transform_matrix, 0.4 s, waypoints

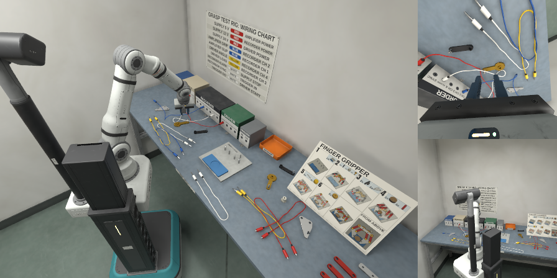R 448 -326 165, 34 1 -94, -5 100 -1, 28. Base. Camera -717 -346 1015, 73 -8 -68, -11 -99 1
matrix: -0.940 -0.046 0.339 0.448 -0.045 0.999 0.010 -0.326 -0.339 -0.006 -0.941 0.165; gripper: 0.028
base: 0.000 0.000 0.000

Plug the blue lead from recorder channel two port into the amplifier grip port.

matrix: -0.940 -0.046 0.339 0.447 -0.045 0.999 0.011 -0.327 -0.340 -0.005 -0.941 0.165
base: 0.041 0.003 0.069
